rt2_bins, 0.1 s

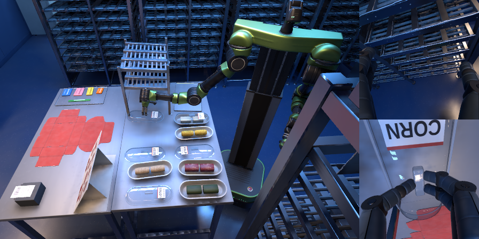R 231 -825 121, 10 -11 -99, 93 36 5, 10, tips 0 -13 143, 12 13 145, -12 13 145. L 379 248 204, 73 46 -51, 32 -88 -35, 126, tips 0 75 145, 12 -74 147, -12 -74 147. Base. Camera 1326 -91 1289, -67 -27 -69, -37 93 0

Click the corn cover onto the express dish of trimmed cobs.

0 128 128 129 128 128 128 255 128 128 128 128 128 128 128 128 128 128 128 128 128 128 128 0 128 128 128 128 128 128 128 128 128 128 128 128
